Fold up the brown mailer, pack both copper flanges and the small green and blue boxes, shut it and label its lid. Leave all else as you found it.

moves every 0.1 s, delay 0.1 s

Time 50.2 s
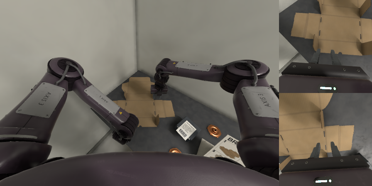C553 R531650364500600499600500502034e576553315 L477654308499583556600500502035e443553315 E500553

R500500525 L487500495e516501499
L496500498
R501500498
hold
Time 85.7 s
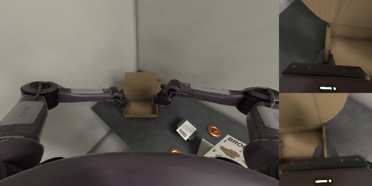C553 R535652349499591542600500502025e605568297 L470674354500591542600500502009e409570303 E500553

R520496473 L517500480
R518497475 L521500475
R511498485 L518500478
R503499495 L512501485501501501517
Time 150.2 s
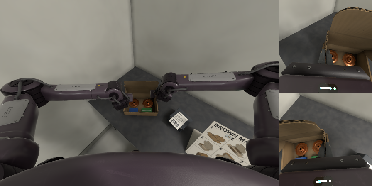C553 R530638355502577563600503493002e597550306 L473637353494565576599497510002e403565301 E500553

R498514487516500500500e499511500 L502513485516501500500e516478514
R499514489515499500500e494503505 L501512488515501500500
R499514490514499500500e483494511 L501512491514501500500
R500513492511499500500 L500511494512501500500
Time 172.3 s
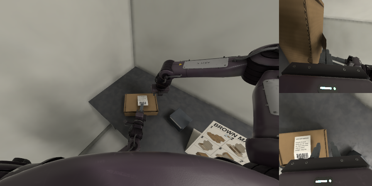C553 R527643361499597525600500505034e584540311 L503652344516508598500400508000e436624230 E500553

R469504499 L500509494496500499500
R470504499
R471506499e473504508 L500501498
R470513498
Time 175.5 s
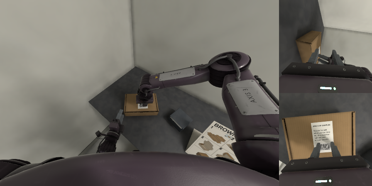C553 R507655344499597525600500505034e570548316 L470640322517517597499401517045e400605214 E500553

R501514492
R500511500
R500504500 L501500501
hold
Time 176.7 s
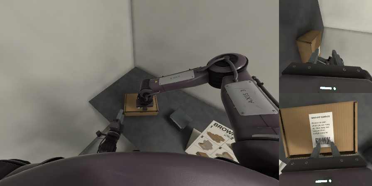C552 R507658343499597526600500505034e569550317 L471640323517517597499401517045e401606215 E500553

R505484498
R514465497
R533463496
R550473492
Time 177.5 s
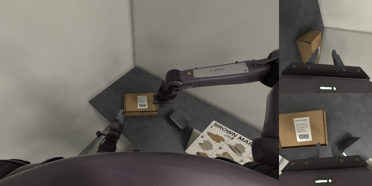C553 R538637338498597526600500505034e601535301 L471640322517517597499401517045e400605214 E500553

R531486495
R510496498
R500500500500500499500
hold
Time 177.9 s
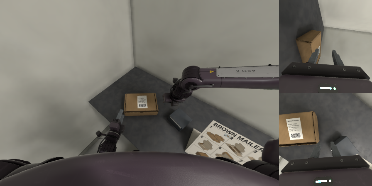C552 R546634338498597526600500505034e608534295 L471640322517517597499401517045e400605215 E500553

hold
hold
hold
R500499499
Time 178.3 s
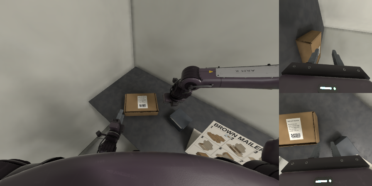C553 R546634337499597526600500505034e608534295 L471640322517517597499401517045e400605214 E500553

hold
hold
hold
hold
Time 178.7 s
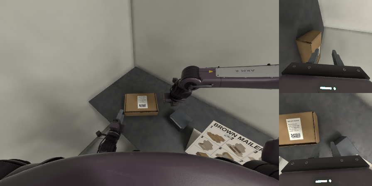C553 R546634338499597526600500505034e608534295 L471640322517517597499401517045e400605214 E500553

hold
hold
hold
hold
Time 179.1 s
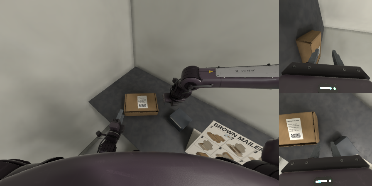C553 R546634338499597526600500505034e608534295 L471640322517517597499401517045e400605214 E500553

done
